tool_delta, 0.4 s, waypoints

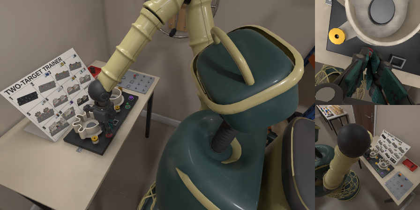R -178 654 482, 0 100 0, 32 0 95, 8. Base. Camera 737, 7 70 71, 100 -9 0

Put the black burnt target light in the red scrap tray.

R504529454500500500492 B500500500
